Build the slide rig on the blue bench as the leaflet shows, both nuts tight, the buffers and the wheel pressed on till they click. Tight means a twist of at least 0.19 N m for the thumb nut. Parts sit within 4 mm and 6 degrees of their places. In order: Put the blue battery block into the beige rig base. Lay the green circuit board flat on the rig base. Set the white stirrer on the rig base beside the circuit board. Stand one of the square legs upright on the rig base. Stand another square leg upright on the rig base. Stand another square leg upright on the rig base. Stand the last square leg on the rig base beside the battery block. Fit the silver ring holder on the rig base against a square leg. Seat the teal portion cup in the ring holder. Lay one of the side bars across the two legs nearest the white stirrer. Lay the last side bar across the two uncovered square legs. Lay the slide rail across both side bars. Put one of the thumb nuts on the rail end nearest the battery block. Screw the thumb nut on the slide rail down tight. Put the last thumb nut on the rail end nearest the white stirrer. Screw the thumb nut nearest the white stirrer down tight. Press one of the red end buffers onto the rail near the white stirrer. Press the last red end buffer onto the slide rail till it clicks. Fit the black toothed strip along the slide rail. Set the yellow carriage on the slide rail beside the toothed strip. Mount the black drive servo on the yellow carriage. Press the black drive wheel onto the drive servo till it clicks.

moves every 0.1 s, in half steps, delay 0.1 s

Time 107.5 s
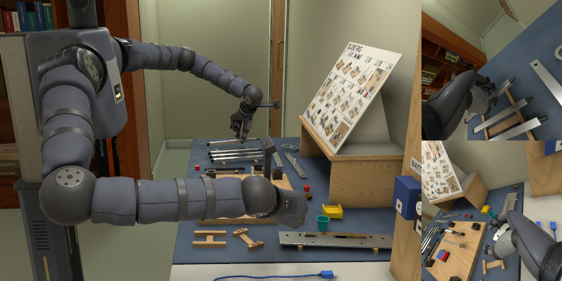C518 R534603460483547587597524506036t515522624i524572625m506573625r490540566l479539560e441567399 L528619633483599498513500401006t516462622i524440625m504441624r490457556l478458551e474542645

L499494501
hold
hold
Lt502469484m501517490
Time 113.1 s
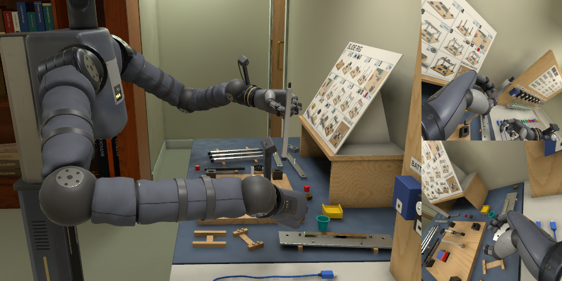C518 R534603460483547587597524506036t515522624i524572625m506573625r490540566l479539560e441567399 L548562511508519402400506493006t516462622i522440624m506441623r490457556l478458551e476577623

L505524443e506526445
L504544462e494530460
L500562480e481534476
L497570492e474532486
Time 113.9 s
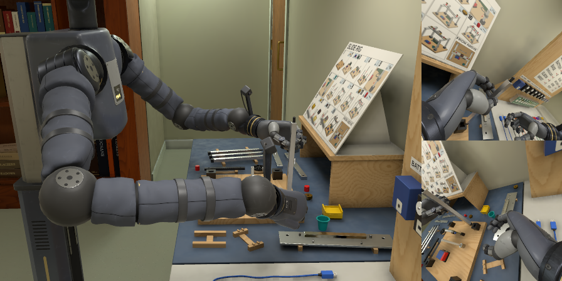C518 R534603460483547587597524506036t515522624i524572625m506573625r490540566l479539560e441567399 L548583500508519402400506493006t515462622i522440624m506441623r490457556l478458551e473590608

Le497502500
hold
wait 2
L500502500
hold
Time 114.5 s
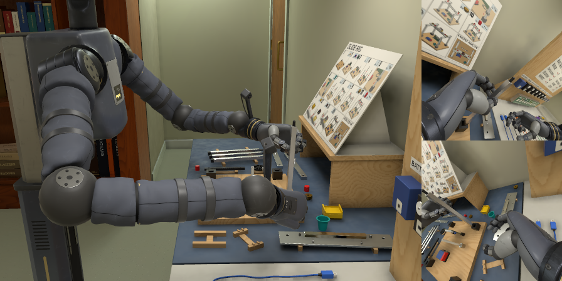C518 R534603460483547587597524506036t515522624i524572625m506573625r490540566l479539560e441567399 L548583500508519402400506493006t515462622i522440624m506441623r490457556l478458551e473590608

L500504503499502499500
L499506504497504497500
L499508504
L499506504500504497500t501469483i499515494
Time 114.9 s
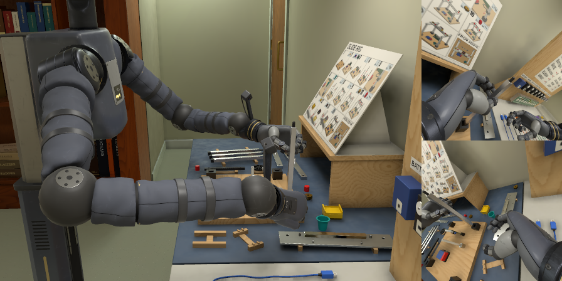C518 R534603460483547587597524506036t515522624i524572625m506573625r490540566l479539560e441567399 L548585500506518402400507495006t515462622i522440624m506441623r490457556l478458551e473590609

L500506503
L501504504499502499500
L500502503499502499500
hold
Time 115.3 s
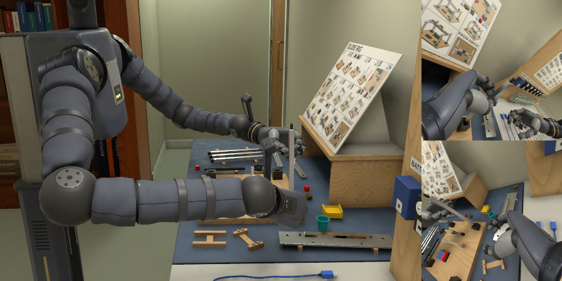C518 R534603460483547587597524506036t515522624i524572625m506573625r490540566l479539560e441567399 L548586501505517402400508497006t515462622i523440624m506441623r490457556l478458551e473588610

L500500500
hold
hold
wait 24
L501500499500500503500
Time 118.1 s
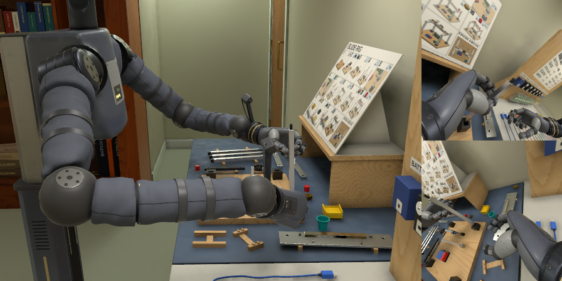C518 R534603460483547587597524506036t515522624i524572625m506573625r490540566l479539560e441567399 L548586501504518402400508497006t514462622i523440624m506441623r490457556l478458551e473588610

hold
L500500500500500503500
L497500500501500504500
hold
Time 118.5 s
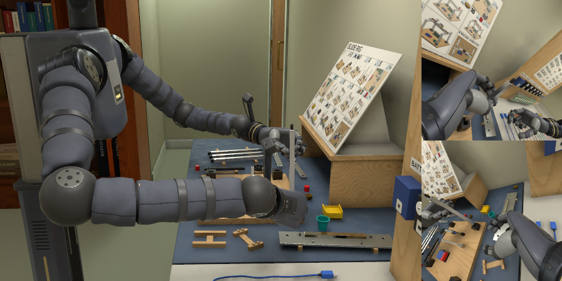C518 R534603460483547587597524506036t515522624i524572625m506573625r490540566l479539560e441567399 L548586501504518402400506497006t514462622i523440624m506441623r490457556l478458551e474588610

hold
L500500500500500503500t503469483m499518490
hold
hold
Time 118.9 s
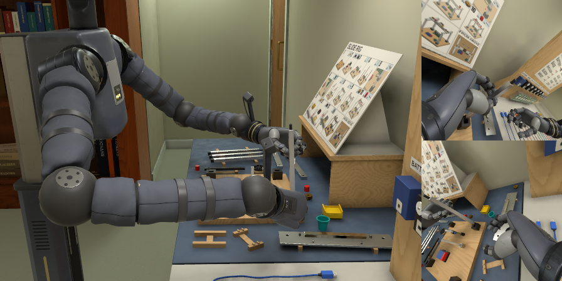C518 R534603460483547587597524506036t515522624i524572625m506573625r490540566l479539560e441567399 L548586501504518402400504497006t514462622i523442624m511440623r490457556l478458551e474587610

Lt504468483i498512496m494517491
hold
Lt505469484m498518490
hold
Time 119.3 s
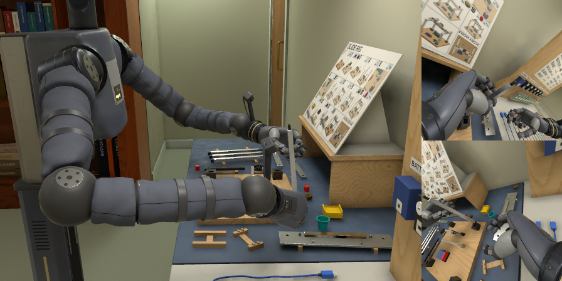C518 R534603460483547587597524506036t515522624i524572625m506573625r490540566l479539560e441567399 L548586501504518402400505497006t513462622i524441625m501440624r490457556l478458551e474587610

Lt505472486i498512495m504517491
Lt503479491i498508497m502514494
L499500499500498503500t502484494i499506498m501511495
L497500500500498506500t501487496i499504499m499510496
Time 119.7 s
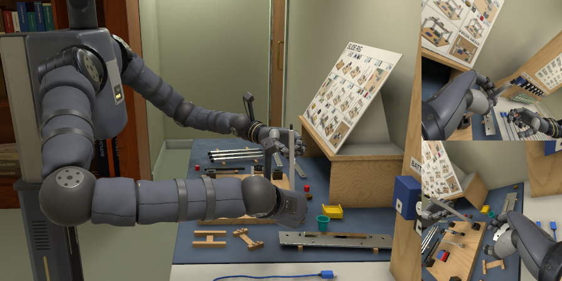C518 R534603460483547587597524506036t515522624i524572625m506573625r490540566l479539560e441567399 L548586500504518402400504497007t515462622i524440625m506440624r490457556l478458551e474588610

L497498500502498507500t501489496i499503499m499508496
L500498500502498507500t501490497i499502499
L501498499500498506500t501492497m500507497
L503498500500498506500t500493497m500506497
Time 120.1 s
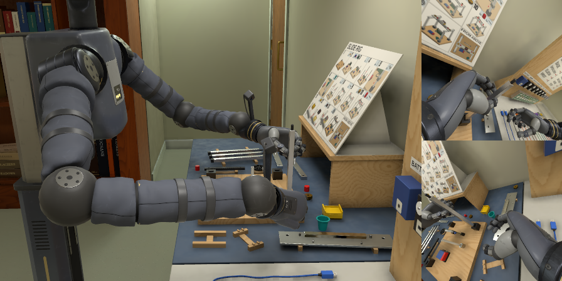C518 R534603460483547587597524506036t515522624i524572625m506573625r490540566l479539560e441567399 L548586500505519402400499495008t515463623i523440625m506440624r490457556l478458551e474588610

L501498501502498507500m500505498
L500496500501498504500t500493498i500502499
L500496500501498504500
L499498499500498506500
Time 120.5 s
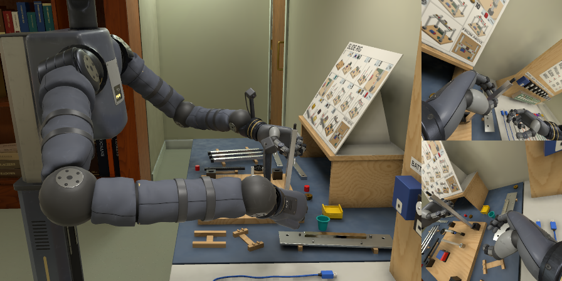C518 R534603460483547587597524506036t515522624i524572625m506573625r490540566l479539560e441567399 L548585500505520402400495494009t515464623i523439625m506441624r490457556l478458551e475588610

L500498497500498506500i500502500
hold
L500498500501500501500
Li499503499
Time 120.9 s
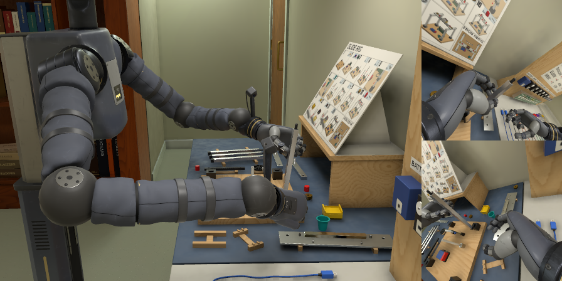C518 R534603460483547587597524506036t515522624i524572625m506573625r490540566l479539560e441567399 L548585500506521402401492493009t515464623i524439625m506440624r490457556l478458551e475588609

hold
hold
L501500501
L500502503499500499500
L500502503499500496500
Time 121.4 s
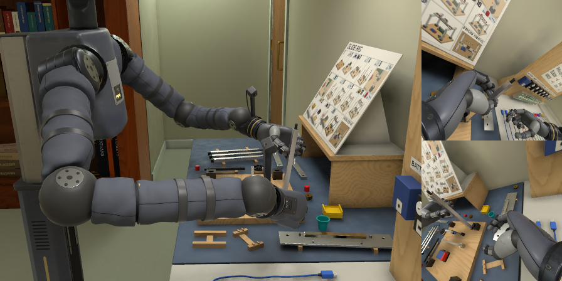C518 R534603460483547587597524506036t515522624i524572625m506573625r490540566l479539560e441567399 L549585500505521402401492493009t515464623i523440625m506440624r490457556l478458551e475588609

L500502503498500493500
L500500500498502493500
L500500500497502494500
L499500501497500494500
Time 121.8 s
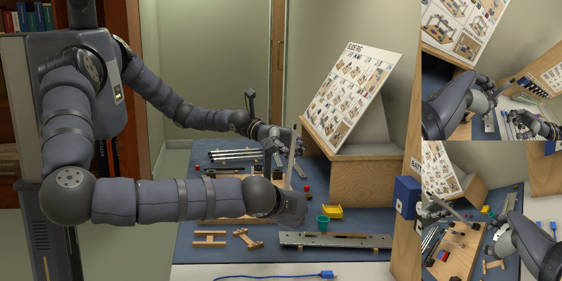C518 R534603460483547587597524506036t515522624i524572625m506573625r490540566l479539560e441567399 L549586500506520402400496494009t515464623i523440625m506440624r490457556l478458551e474588609

L499502501500500494500
L499498499498502493500
L500500500498502493500
hold
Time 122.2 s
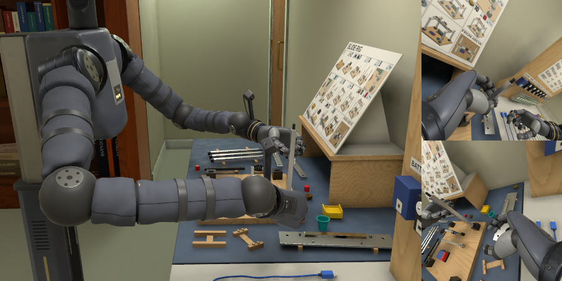C518 R534603460483547587597524506036t515522624i524572625m506573625r490540566l479539560e441567399 L548586500506518402400501494009t515464623i523440625m506440624r490457556l478458551e473589609

L499502501499500496500
hold
L501500501
hold
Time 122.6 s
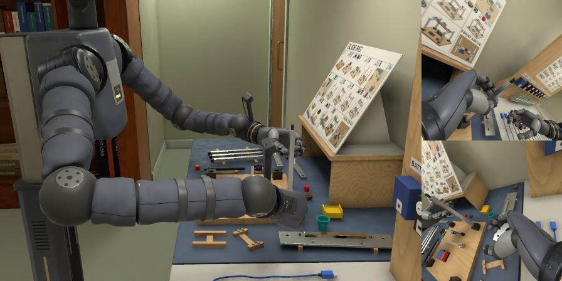C518 R534603460483547587597524506036t515522624i524572625m506573625r490540566l479539560e441567399 L548586501506517402400503495009t515464623i523440625m506440624r490457556l478458551e472590609

hold
hold
L499500499501504499500
L499500499501508499500
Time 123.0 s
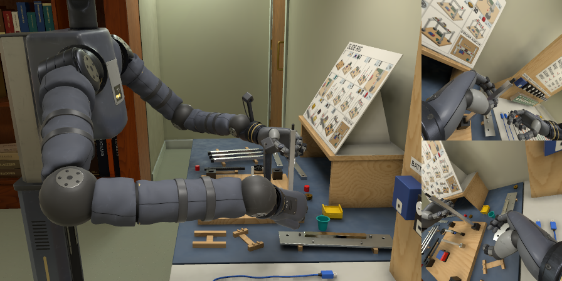C518 R534603460483547587597524506036t515522624i524572625m506573625r490540566l479539560e441567399 L549586500506517402400504495009t515464623i523440625m506440624r490457556l478458551e473589609

L503500500501508499500
L503500500501508499500
L501500501
L501502501
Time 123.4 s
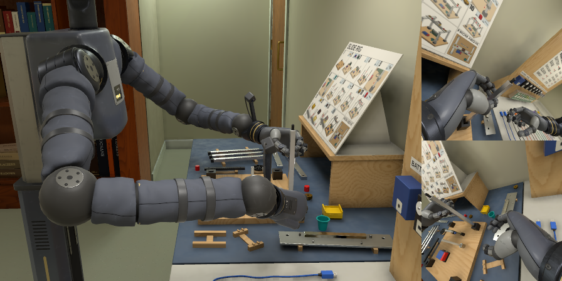C518 R534603460483547587597524506036t515522624i524572625m506573625r490540566l479539560e441567399 L549586500500518402400505500009t515464623i523440625m506441624r490457556l478458551e477584612

L500506500
L500504500
L499506501
L499506501
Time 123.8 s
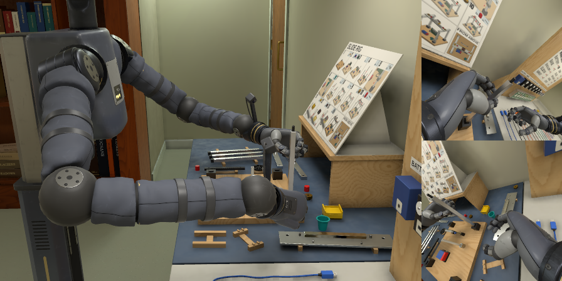C518 R534603460483547587597524506036t515522624i524572625m506573625r490540566l479539560e441567399 L549587500500518402400505501009t515464623i523439625m506441624r490457556l478458551e477584612

L500506500
L500504500
L500506500
L501506501
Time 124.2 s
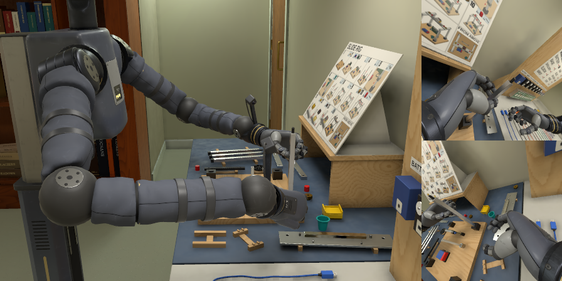C518 R534603460483547587597524506036t515522624i524572625m506573625r490540566l479539560e441567399 L549588500500518402400505501009t515464623i523439625m506441624r490457556l478458551e477584612

hold
hold
hold
L499504501m500504499
L500510500
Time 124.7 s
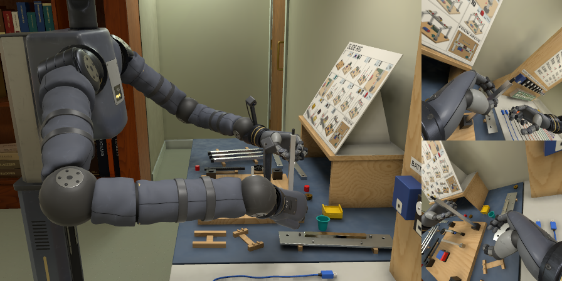C518 R534603460483547587597524506036t515522624i524572625m506573625r490540566l479539560e441567399 L549589501500518402400505501009t515464623i523439625m506441624r490457556l478458551e477585612

L500512500
L497510500
L497512500
L500510500
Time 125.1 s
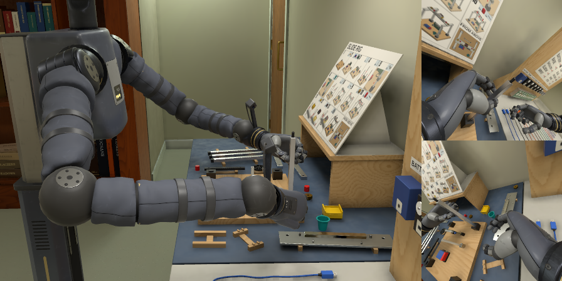C518 R534603460483547587597524506036t515522624i524572625m506573625r490540566l479539560e441567399 L549592501500518402400505501009t515464623i523439625m506441624r490457556l478458551e476586611

L500510500
L497510500
L497508500
L499506499500500500500
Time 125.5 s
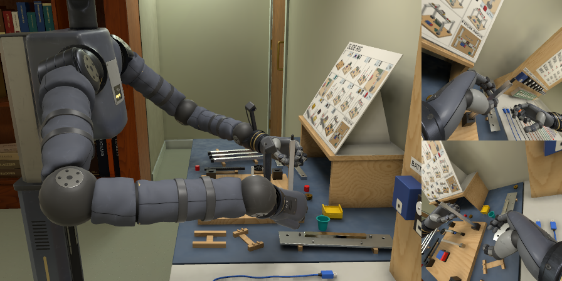C518 R534603460483547587597524506036t515522624i524572625m506573625r490540566l479539560e441567399 L548593501500518402400505501009t516464623i523439625m506440624r490457556l478458551e475586611

hold
hold
Lt499494498i500502500m500503499
Lt500498500i500501500m500501500
Lt500501500i500499500m500499500
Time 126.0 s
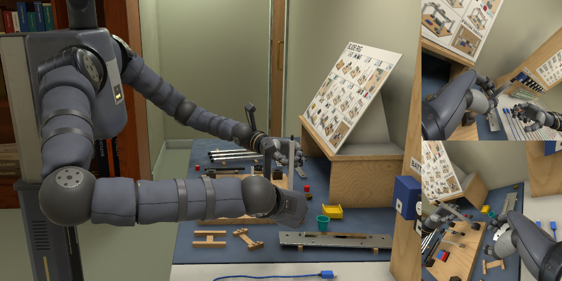C518 R534603460483547587597524506036t515522624i524572625m506573625r490540566l479539560e441567399 L548594500500518402400505501010t516464623i523439625m506440625r490457556l478458551e475586611

L500502500t500502500i500498500m500498500
Lt500503500i500497500m500497500
Lt500503500i500496500m500497500
L499498501t500504500m500497500r500502502l500501502
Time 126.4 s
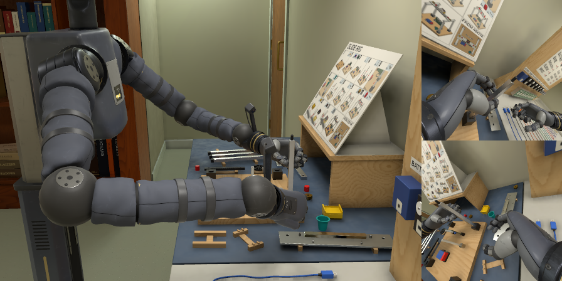C518 R534603460483547587597524506036t515522624i524572625m506573625r490540566l479539560e441567399 L548594500500518402400505501016t516467624i523436625m506437625r490457556l478458551e475586611

Lt499504500r500503504l500501503
Lt499506501i500497500m500496501r500502506l501502506
Lt499508501i500495500m500493501l500501504
L499498501l500500502
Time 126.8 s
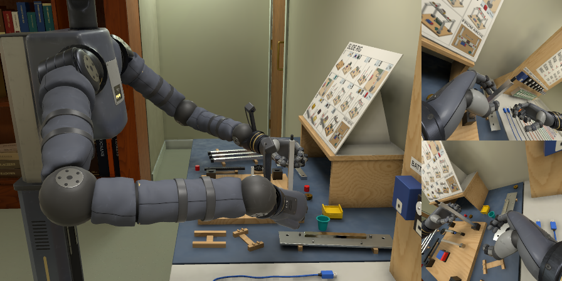C518 R534603460483547587597524506036t515522624i524572625m506573625r490540566l479539560e441567399 L548594501500518402400505501027t515474624i523431625m506432625r490460562l478460556e475586611

Lt500504500i500497500r500500502l500500502
Lr500500502
Lr500500502
Lr500500502l501500501
Lr500500502
L500500500
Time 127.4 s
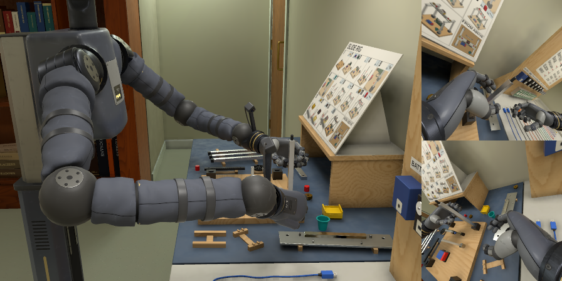C518 R534603460483547587597524506036t515522624i524572625m506573625r490540566l479539560e441567399 L548594501500518402400505501034t515478624i523429625m506428626r490460566l479460559e475586611

Ll500501501
hold
L500500503
L500498517
L500494534
L499486552
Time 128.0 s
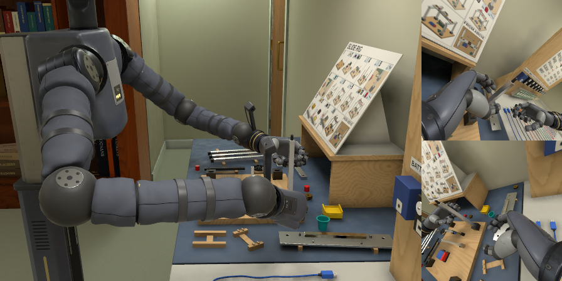C518 R534603460483547587597524506036t515522624i524572625m506573625r490540566l479539560e441567399 L548593504500518402400505501034t515478624i523429625m506428626r490460566l479461559e475585614

L498476565
L497468569501500501500
L495466568503496503500
L492474568507490510500e478466560
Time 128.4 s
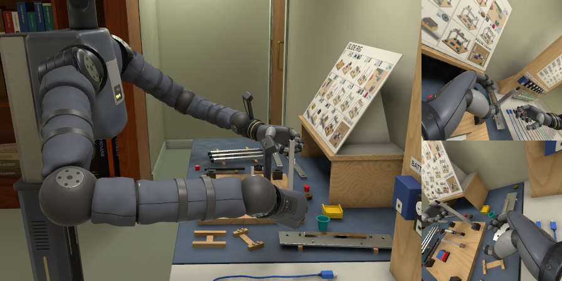C518 R534603460483547587597524506036t515522624i524572625m506573625r490540566l479539560e441567399 L548587519502519402400504499034t515478624i523429625m506428626r490460566l479461559e472578628

L490486571513486515500e474470556
L491490572516482518500e471472553
L488496572516482518500
L490492574516482518500
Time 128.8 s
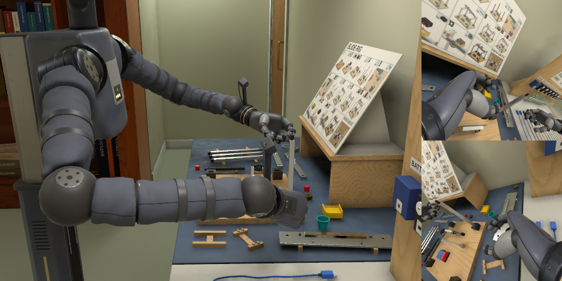C518 R534603460483547587597524506036t515522624i524572625m506573625r490540566l479539560e441567399 L546585535511530405401492486034t515478624i523429625m506428626r490460566l479461559e466571639

L490492574516482518500t500499500i500501500m500501500
L491490572516482518500
L491492569516482518500
L490494568516482518500
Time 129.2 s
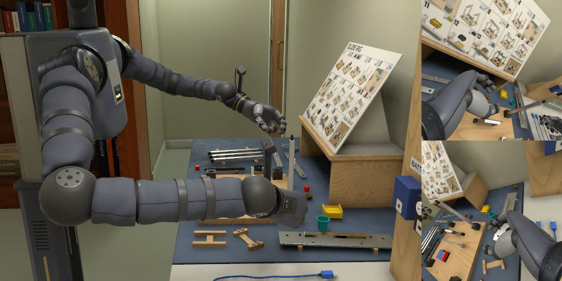C518 R534603460483547587597524506036t515522624i524572625m506573625r490540566l479539560e441567399 L544584551519543412406481471033t515477624i523429625m506429626r490460566l479461559e460563648

L487494568514482520500e481456531
L487492568516482518500e481454529
L488490569516482518500
L488490569516482518500
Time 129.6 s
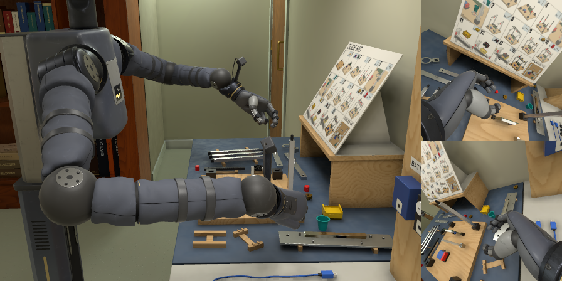C518 R534603460483547587597524506036t515522624i524572625m506573625r490540566l479539560e441567399 L541583567524556421415472455033t515477624i523429625m506429626r490460566l479461559e456554654

L490492571517482520500t500499500m500501500
L490490571517482520500t500499500
L491490569516482518500t500500501
L491492569516482518500t500501500
